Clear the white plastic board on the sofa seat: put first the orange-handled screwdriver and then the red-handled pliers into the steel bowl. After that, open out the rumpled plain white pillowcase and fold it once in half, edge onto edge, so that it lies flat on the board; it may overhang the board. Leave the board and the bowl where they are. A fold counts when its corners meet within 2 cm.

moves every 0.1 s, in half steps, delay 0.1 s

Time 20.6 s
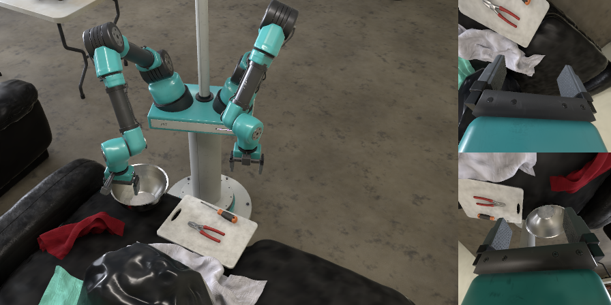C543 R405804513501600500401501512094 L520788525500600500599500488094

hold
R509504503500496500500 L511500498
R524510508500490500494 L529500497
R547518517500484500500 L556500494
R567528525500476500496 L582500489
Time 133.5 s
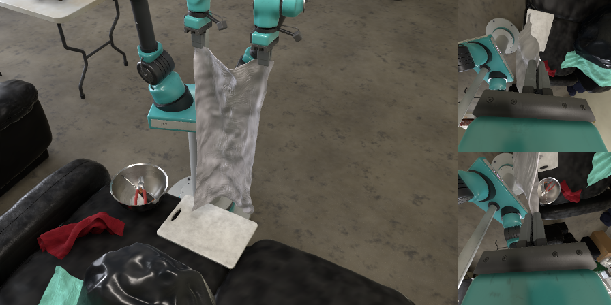C543 R475687574497600494454493412002 L531687545502600491454493411002

hold
hold
hold
hold
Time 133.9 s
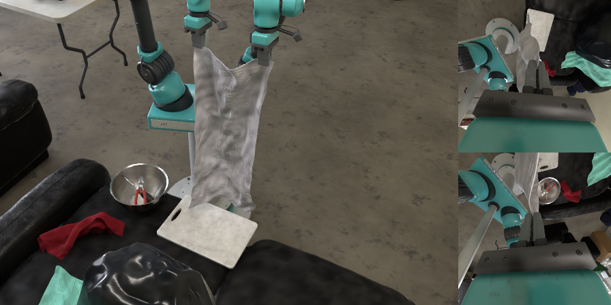C543 R475687574497600494454493412002 L531687545502600490454493411002

hold
hold
hold
hold
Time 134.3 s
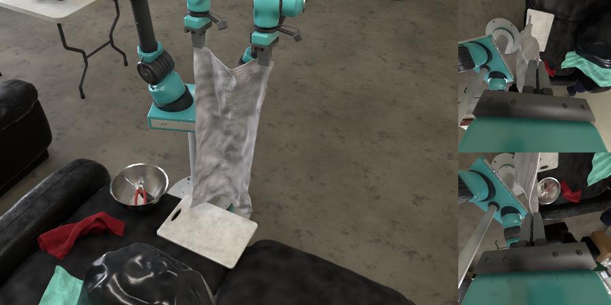C543 R475687574497600494454493412002 L531687545502600490454493411002

hold
hold
hold
hold
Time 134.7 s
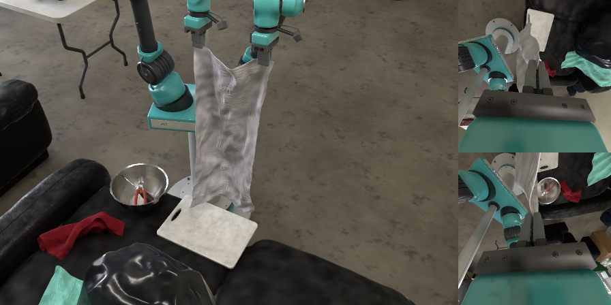C543 R475687574497600494454493412002 L531687545502600490454493411002

hold
hold
hold
hold
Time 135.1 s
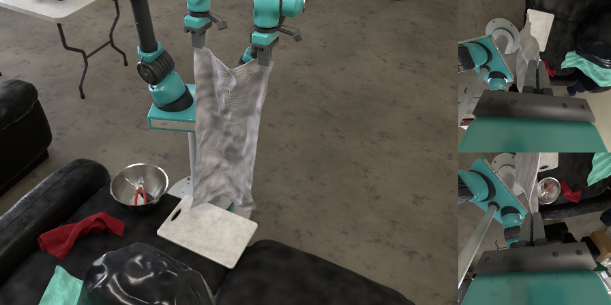C543 R475687574497600494454493412002 L531687545502600490454493411002

hold
hold
hold
hold
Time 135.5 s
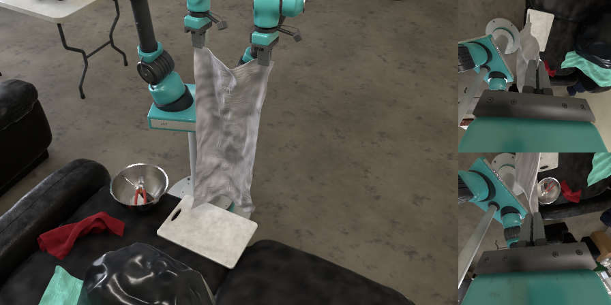C543 R475687574497600494454493412002 L531687545502600490454493411002

hold
hold
hold
hold
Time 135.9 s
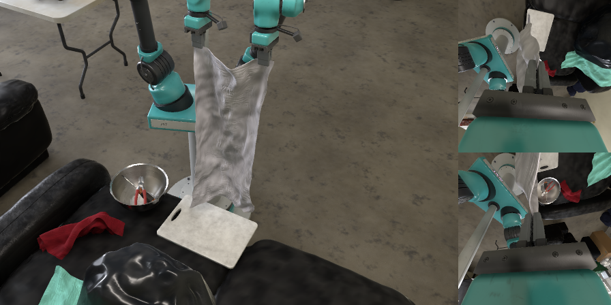C543 R475687574497600494454493412002 L531687545502600490454493411002

hold
R493500504499500503500 L506500498
R486500507502500506500 L511500495
R481500510503500505500 L513500494
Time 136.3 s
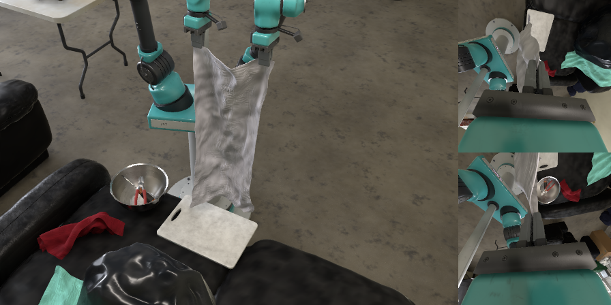C543 R474687574495600494454492412002 L532687545502600490454493412002

R481500510503500505500 L512500492
R481498510503500505500 L511500495
R484500508503500505500 L511500495
R489500505
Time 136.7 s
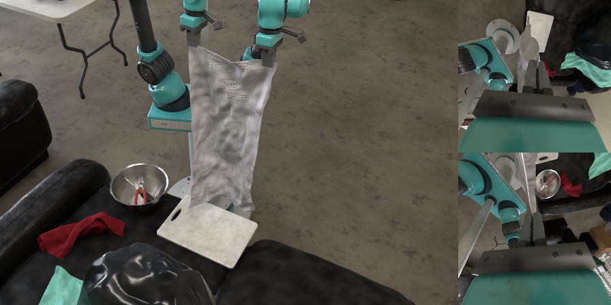C543 R470687577492600497454493411002 L534687543502600491454493412002

R497500502499500503500
hold
L502500499
hold
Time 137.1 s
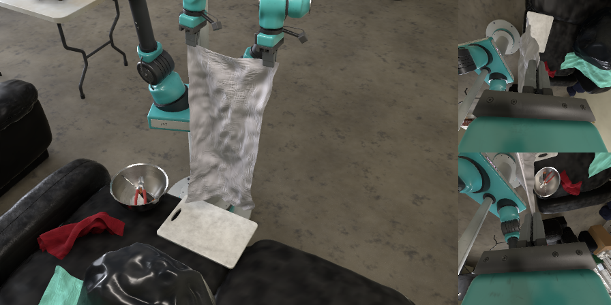C543 R469687577490599497454493411002 L535687543502600491454493412002

L500500500
hold
hold
hold
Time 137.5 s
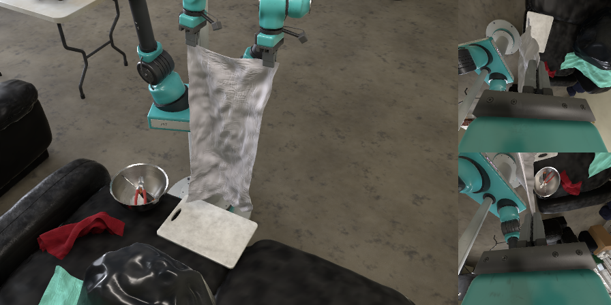C543 R469687577490599497454493411002 L535687543502600491454493412002

hold
hold
hold
hold
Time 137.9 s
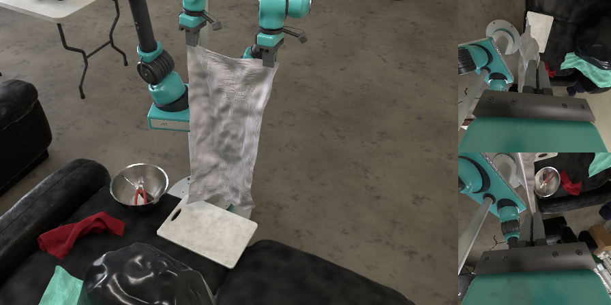C543 R469687577490599497454493411002 L535687543502600491454493411002

hold
hold
hold
hold
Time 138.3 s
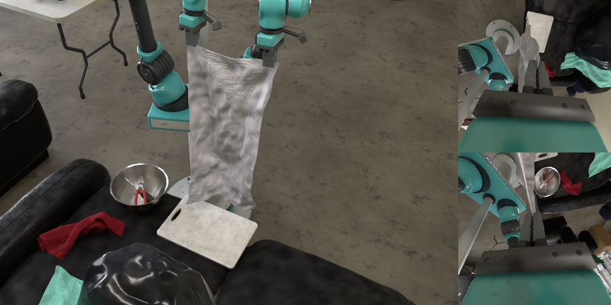C543 R469687577490599497454493411002 L535687543502600491454493411002

hold
hold
hold
hold
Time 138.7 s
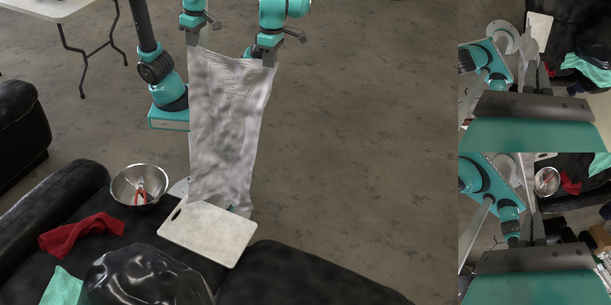C543 R469687577490599497454493411002 L535687543502600491454493411002

hold
hold
hold
hold
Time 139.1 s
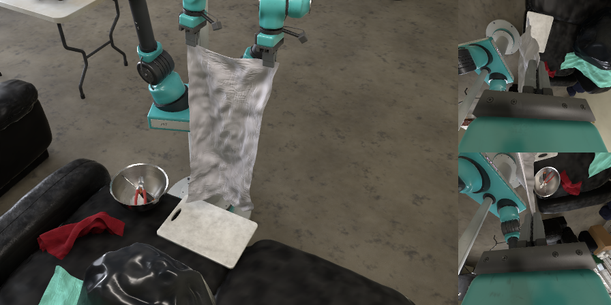C543 R469687577490599497454493411002 L535687543502600491454493412002

hold
hold
hold
hold
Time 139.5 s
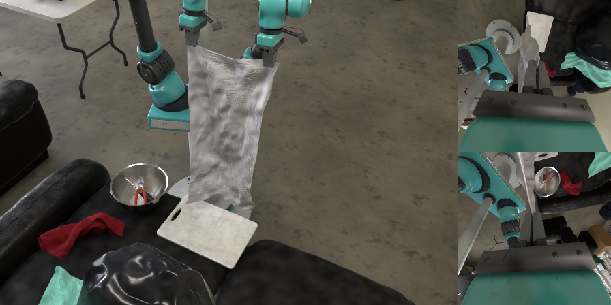C543 R469687577490599497454493411002 L535687543502600491454493412002

hold
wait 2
R502500503502502499500 L503500505502500499500
R504500509 L507500510
R508500516502500499500 L508500516503500498500
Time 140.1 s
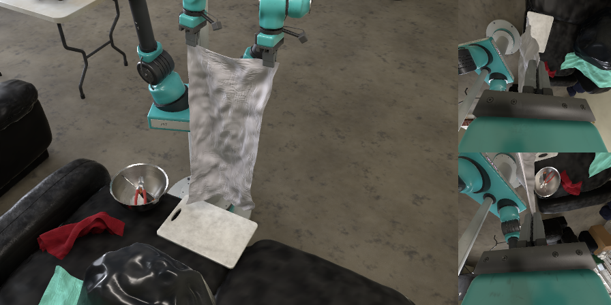C543 R470687577491600497454494412002 L535687544503600491454493411002

R511500524503498498500 L510500522
R514502529506500498500 L514502529505500497500
R517502537506500498500 L519502536507500496500
R522502543507500496500 L520502542507500496500
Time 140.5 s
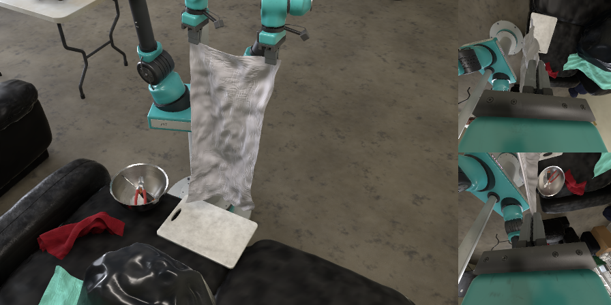C543 R472687583492600501454497411002 L538688549505600494454497411002

R524500551507500496500 L524502551507500496500
R528502553509500496500 L528502556509500496500
R531504561511500495500 L531504561511500495500
R532508563510500493500 L531510561510500493500
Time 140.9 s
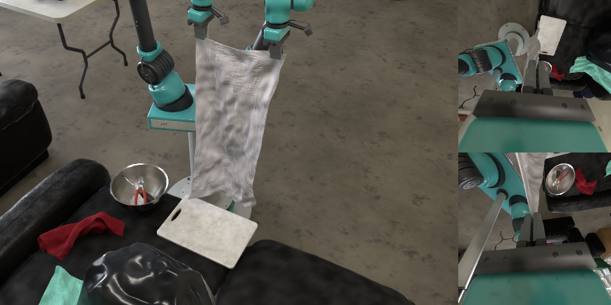C543 R478688594495600506454503411002 L543688560508600500454503411002

R529516558508500494500 L528516556508500494500
R520532542508500497500 L520532542507500496500
R509546525 L512546526505500497500
R504554509 L505554511
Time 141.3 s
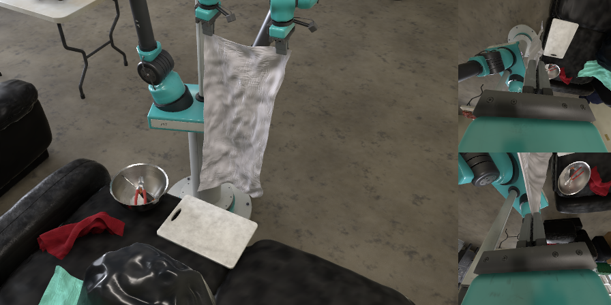C543 R483693605498599512454510412002 L548694571511599505454510412002

R501554504 L501554504
R500554500 L499554498
R497552499501500502500 L499552498
R499554498 L499554498499500498500
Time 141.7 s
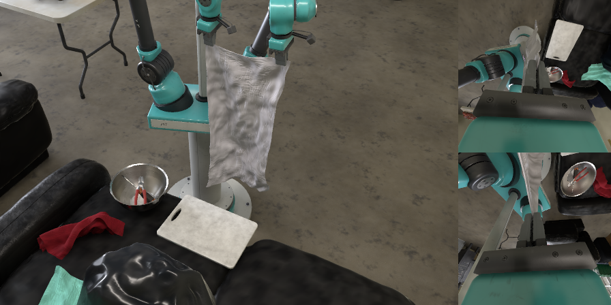C543 R483705606498599512454510412002 L548705572512599506454511412002

R497556495 L497554495
R488556482 L490554481
R478552464498500501500 L480552463498500501500
R467538440495500503500 L467538440494500502500
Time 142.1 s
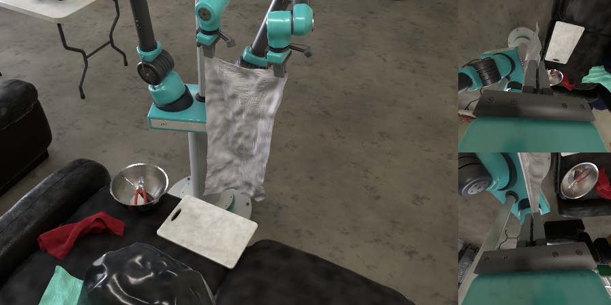C543 R481717603497599513454510412002 L547717569512599505454510412002

R460522421493500504500 L458522422492500503500
R454514413493500504500 L454514413493500504500
R453512411493500504500 L453512411493500504500
R453510411492500503500 L453512411492500503500
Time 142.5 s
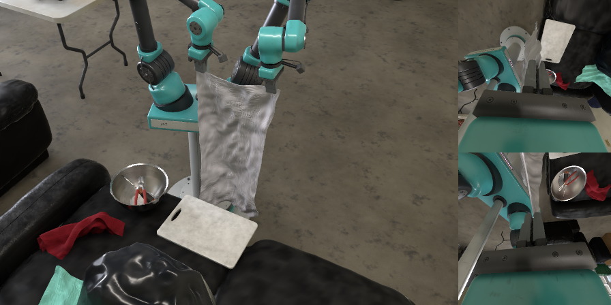C543 R473722586494599509454505411002 L538722552510600501454505411002

R452510409492500503500 L452512409492500503500
R452510409492500506500 L451510412493500504500
R454512408492500506500 L452510414493500504500
R453510411493500504500 L454512413492500503500
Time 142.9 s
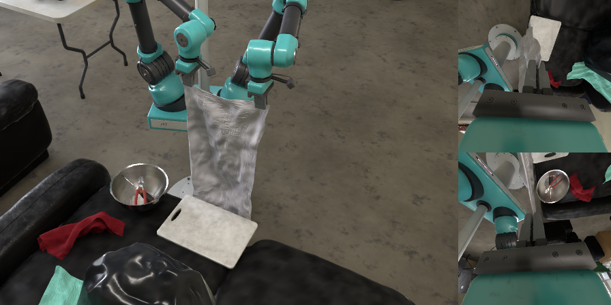C543 R463725566492600504454499411002 L528725533507600496454499411002

R453510411492500503500 L453512411492500503500
R452510409491500504500 L453512411493500504500
R453512411492500506500 L454512413493500504500
R453512411493500504500 L453512411492500503500
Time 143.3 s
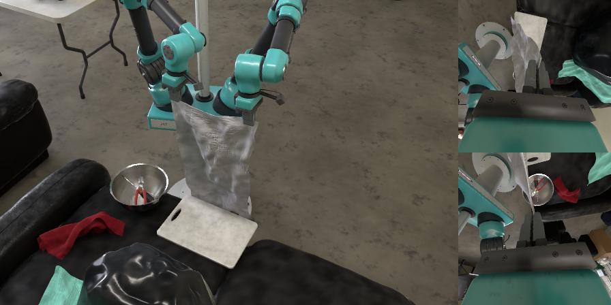C543 R453727547489599498454494411002 L518727513505599491454494411002

R454512408492500503500 L453512411492500503500
R454510408492500503500 L454510413491500504500
R453510411492500506500 L454510413491500504500
R454510413492500506500 L454512413492500503500
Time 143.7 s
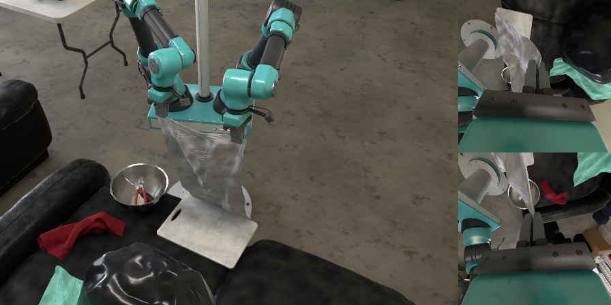C543 R443730527487599494454489412002 L508730494502599485454488412002

R457510418492500503500 L457512418493500504500
R465508432494500502500 L466508434495500503500
R475506452495500503500 L475504454497500502500
R489502476 L487502477496500501500
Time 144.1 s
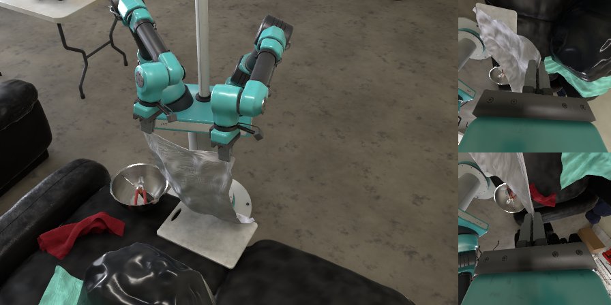C543 R434732512485598490455484412002 L500732478500598482455484412002

hold
hold
hold
L500500500
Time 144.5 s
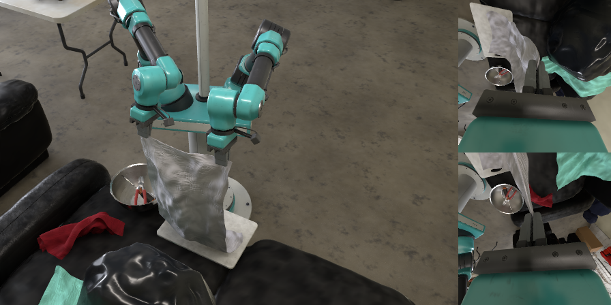C543 R433732510484598489455482413002 L499732476500598480455483413002

R500500500
hold
hold
hold
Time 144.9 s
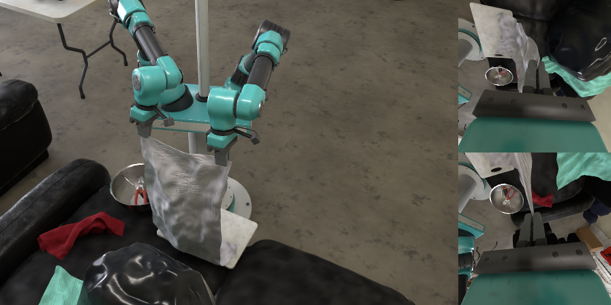C543 R433732510484598489455482413002 L499732476500598480455483413002

hold
hold
hold
hold
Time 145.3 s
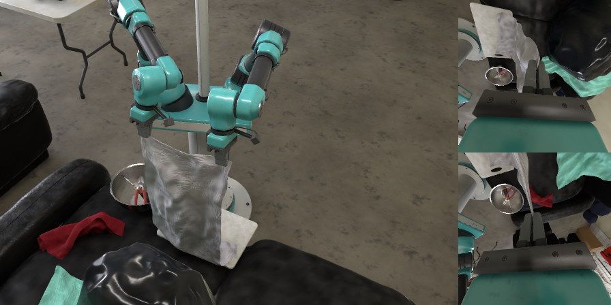C543 R433732510484598489455483413002 L499732476500598480455483413002

hold
hold
hold
hold
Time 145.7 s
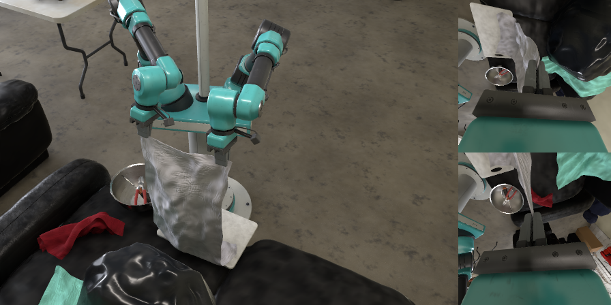C543 R433732510484598489455483413002 L499732476500598480455483413002

hold
hold
hold
hold
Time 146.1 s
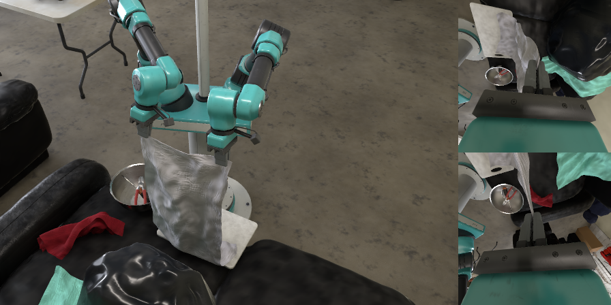C543 R433732510484598489455483413002 L499732476500598480455483413002

hold
hold
hold
hold
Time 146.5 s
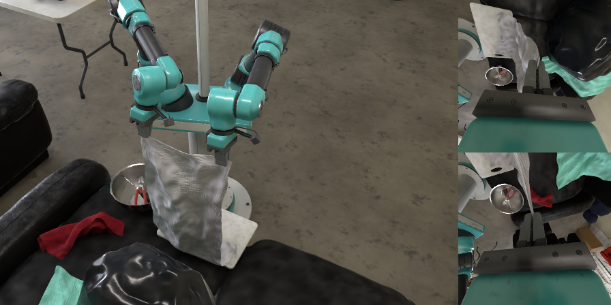C543 R433732510484598489455483413002 L499732476500598480455483413002

hold
hold
hold
hold
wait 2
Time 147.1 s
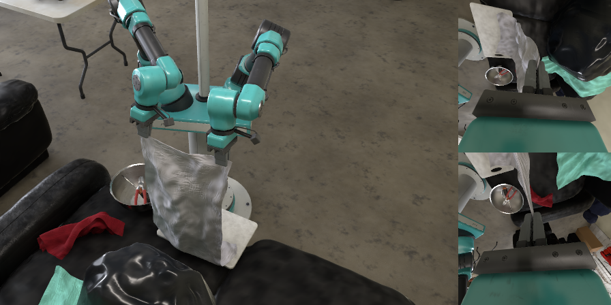C543 R433732510484598489455483413002 L499732476500598480455483413002

hold
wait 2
R501492502 L502492503
R502484506 L503484505
R505472511502500499500 L505472511501500502500
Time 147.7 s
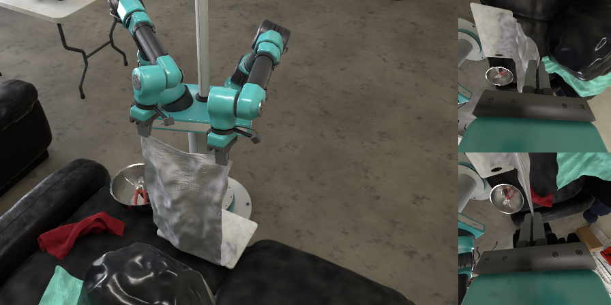C543 R433731510484598489455482413002 L499731476500598480455483413002

R507462514 L507462514503500501500
R510446519501500497500 L510446519
R513436523503500498500 L513436523503500498500
R516424528503500498500 L514424529504500499500
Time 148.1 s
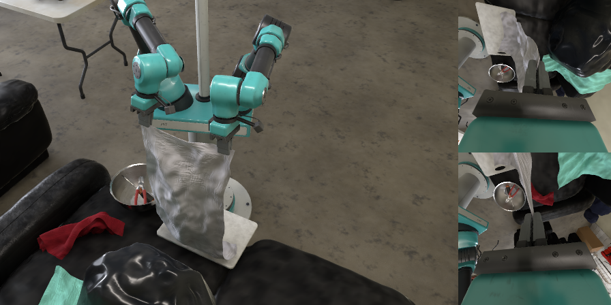C543 R436720514486598490455485412002 L501720481500598482455484412002

R518416534503500498500 L518416534504500499500
R522412543505500497500 L522414543506500498500
R528420549505500497500 L528420549506500498500
R534430562505500497500 L534430562505500497500
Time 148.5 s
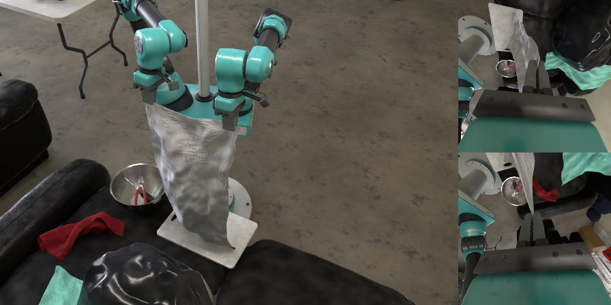C543 R440701523488599493454488412002 L506702490501599486455488412002

R538444571507500496500 L538444571505500497500
R541458581507500496500 L541460581508500497500
R544474584505500497500 L544474584508500497500
R546484587508500497500 L546484587507500496500
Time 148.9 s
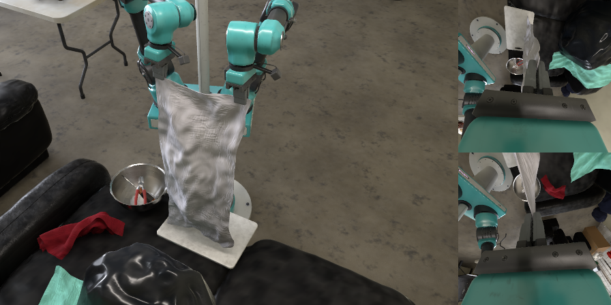C543 R449692540491600497454493411002 L514693506503600491454493411002

R546490587508500497500 L547488589505500497500
R548492586507500496500 L549492588508500497500
R548492591507500496500 L548492591508500497500
R548492591507500496500 L547494589508500497500
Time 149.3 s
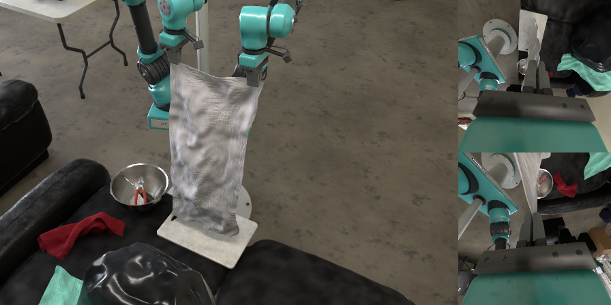C543 R459690560493600502454499411002 L525691526506600495454498411002

R547492589506500498500 L547492589507500496500
R546492587508500497500 L546492587507500496500
R545494586507502496500 L545494583506500498500
R542496578505502497500 L542498578506500498500
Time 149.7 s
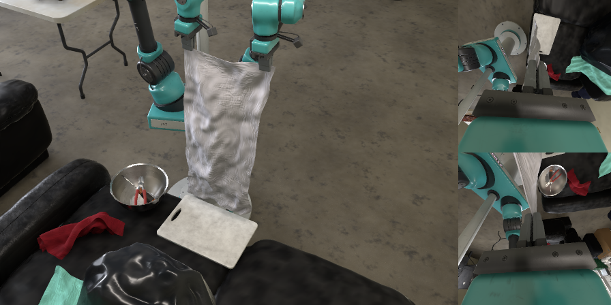C543 R469689579495600506454503411002 L534689545508600500454503411002

R539500573505500497500 L539500573505500497500
R535502568505500497500 L536502565505500497500
R532504563505500497500 L534502562505500497500
R533506557506500498500 L531506558505500497500
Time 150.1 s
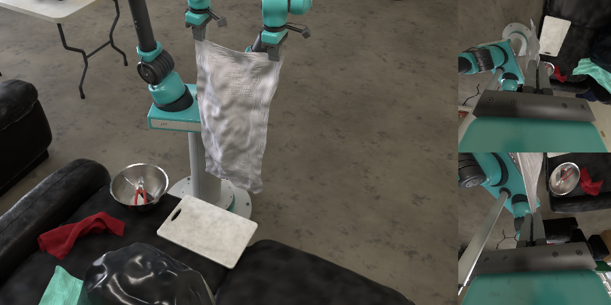C543 R476689592497600509454506412002 L541690558509600503454507411002

R528512553506500498500 L528510553
R524524544 L524524544503500498500
R517536532 L517536532503500498500
R509546518502500499500 L509546518
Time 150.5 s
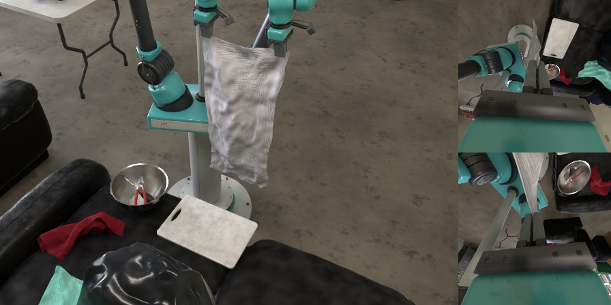C543 R482694603497599512454509412002 L547695570511599505454510412002

R503548508 L504548507
R500550500 L500550500
R499548498501500502500 L499548498499500498500
R494550492 L496550491
